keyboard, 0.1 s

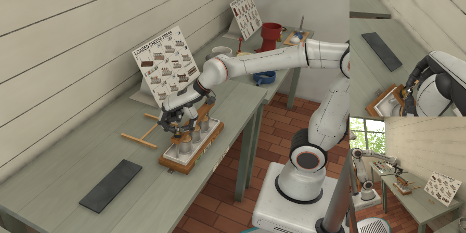R 9 779 1038, 0 100 -1, -99 0 15, 7, tips 15 45 154, 26 82 156, 9 64 90, -14 60 80, -31 59 72. Camera 1772, 0 56 83, 100 0 0

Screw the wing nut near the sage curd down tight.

> z7 thumb -1 -7 2 index -1 8 1 middle 0 -1 7 ring 0 -2 6 little 0 -2 6
